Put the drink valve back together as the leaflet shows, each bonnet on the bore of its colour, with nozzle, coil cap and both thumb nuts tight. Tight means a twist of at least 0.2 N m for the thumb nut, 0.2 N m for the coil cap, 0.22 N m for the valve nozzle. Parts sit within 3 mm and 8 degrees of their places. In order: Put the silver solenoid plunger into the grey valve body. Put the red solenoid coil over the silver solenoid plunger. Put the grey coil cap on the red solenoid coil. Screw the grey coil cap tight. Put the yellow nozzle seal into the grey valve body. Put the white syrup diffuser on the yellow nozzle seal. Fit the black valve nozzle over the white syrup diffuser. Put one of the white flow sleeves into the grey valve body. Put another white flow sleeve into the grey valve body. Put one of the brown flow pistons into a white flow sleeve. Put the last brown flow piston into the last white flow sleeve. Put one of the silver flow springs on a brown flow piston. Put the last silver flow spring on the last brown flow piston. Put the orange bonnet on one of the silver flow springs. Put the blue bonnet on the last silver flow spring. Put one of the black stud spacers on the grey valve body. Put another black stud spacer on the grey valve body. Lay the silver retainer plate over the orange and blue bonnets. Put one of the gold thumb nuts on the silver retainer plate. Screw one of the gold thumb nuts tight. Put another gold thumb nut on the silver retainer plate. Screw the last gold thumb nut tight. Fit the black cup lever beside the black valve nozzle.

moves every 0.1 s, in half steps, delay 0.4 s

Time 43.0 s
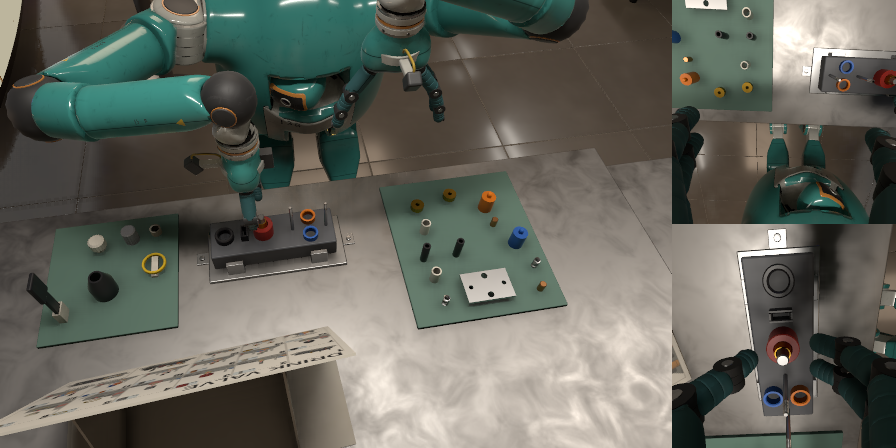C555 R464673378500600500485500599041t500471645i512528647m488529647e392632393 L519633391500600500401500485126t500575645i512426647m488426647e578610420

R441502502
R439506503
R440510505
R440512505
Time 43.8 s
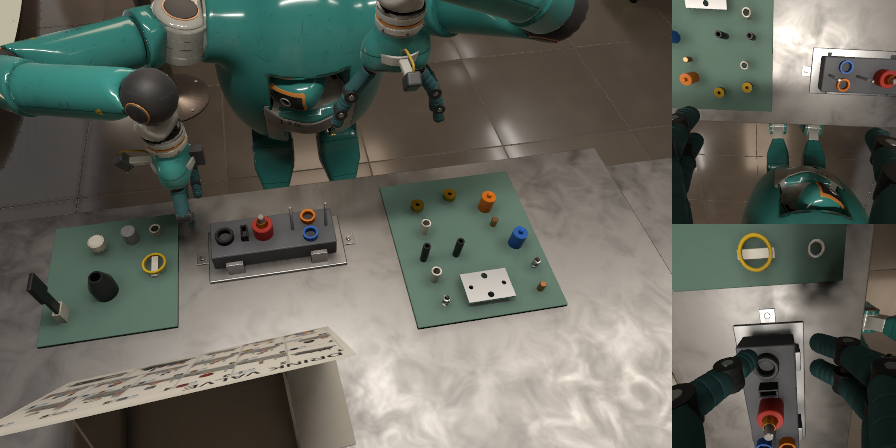C555 R436675380500600500485500599041t500471645i512528647m488529647e368632411 L519633391500600500401500485126t500575645i512426647m488426647e578610420

R442516504
R442516504
R442516504
R447522506
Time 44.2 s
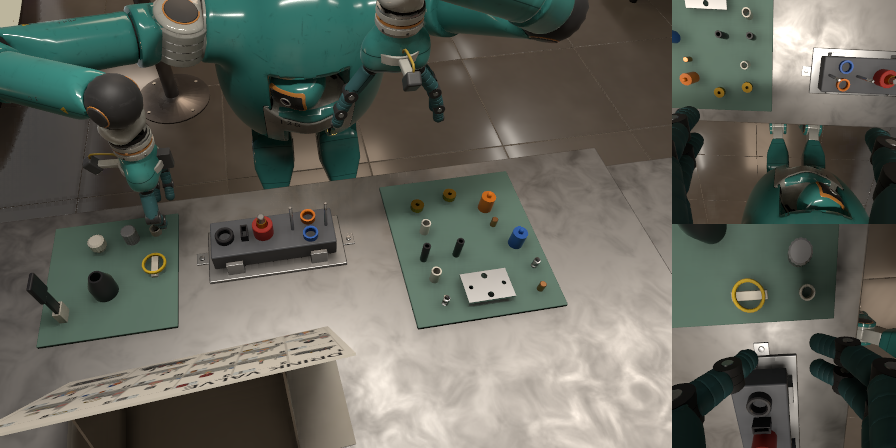C555 R423678381500600500485500599041t500471645i512528647m488529647e360631422 L519633391500600500401500485126t500575645i512426647m488426647e578610420

R453530505
R468536503
R485538501
R496532500
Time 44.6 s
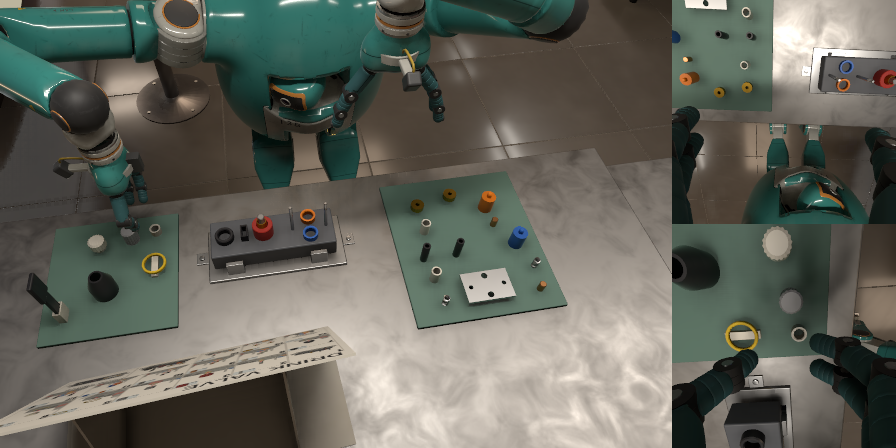C555 R411682382500600500485500599041t500471645i512528647m488529647e355629433 L519633391500600500401500485126t500575645i512426647m488426647e578610420

R500520500
R500510500
hold
hold
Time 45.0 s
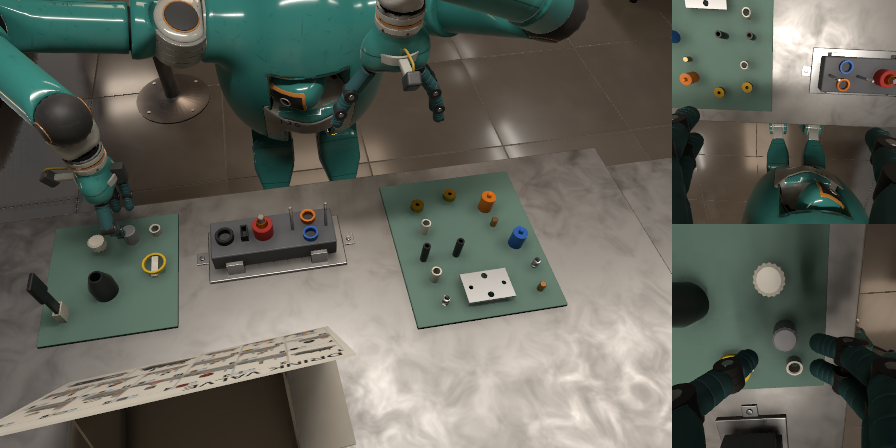C555 R405689383500600500485500599041t500471645i512528647m488529647e353628437 L519633391500600500401500485126t500575645i512426647m488426647e578610420

hold
R502502499
R500504500
R500508500502500499500
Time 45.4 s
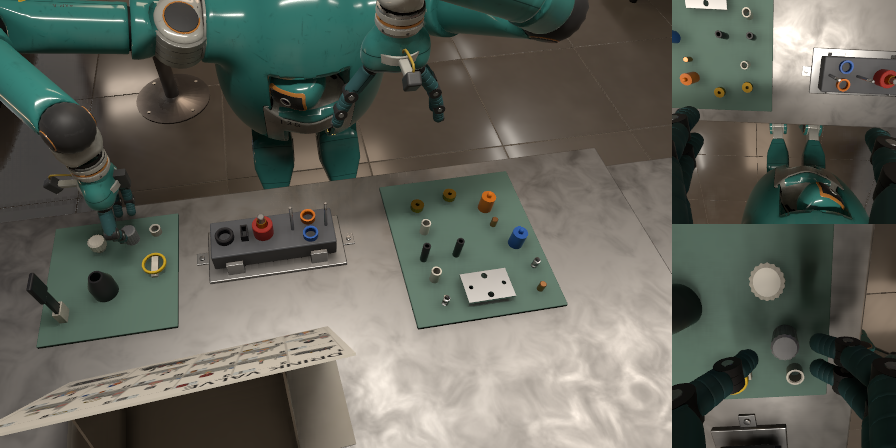C555 R405691383500600500485500599041t500471645i512528647m488529647e353628437 L519633391500600500401500485126t500575645i512426647m488426647e578610420

R500510500
R500512500
R500512500
R500510500499500498500
R500510500
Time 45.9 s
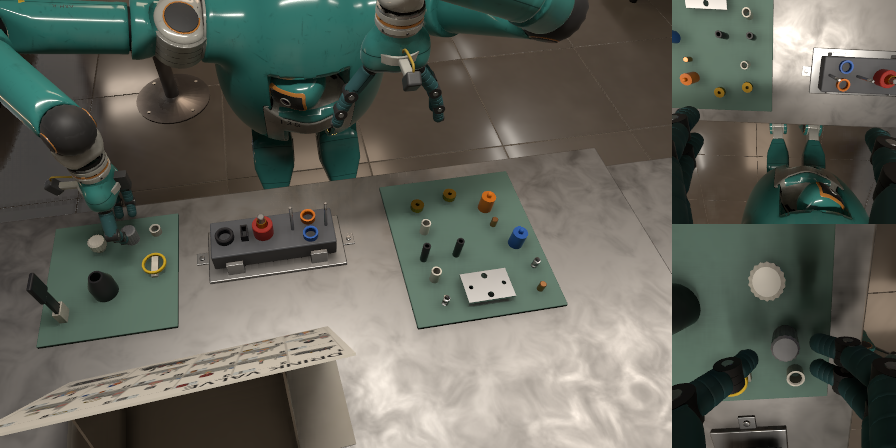C555 R405693383500600501485499599041t500471645i512528647m488529647e354629436 L519633391500600500401500485126t500575645i512426647m488426647e578610420

R500512500
R500512500
R500510500
R500508500
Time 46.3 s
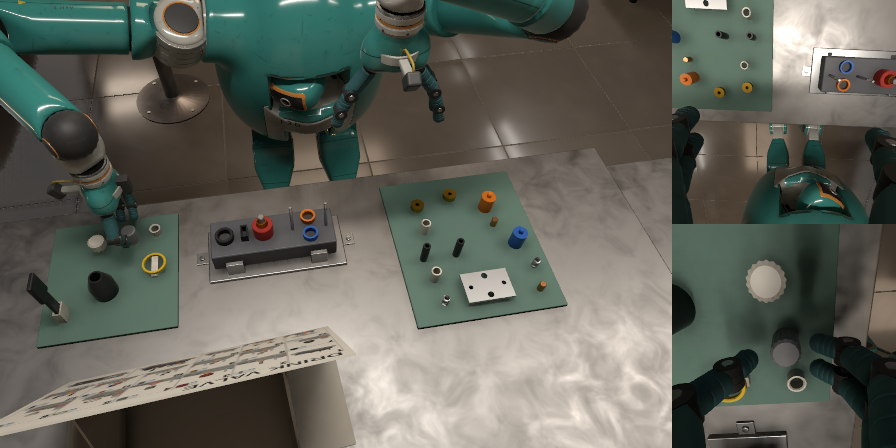C555 R405695383501600500485500599041t500471645i512528647m488529647e353629437 L519633391500600500401500485126t500575645i512426647m488426647e578610420

hold
R500502500
hold
hold
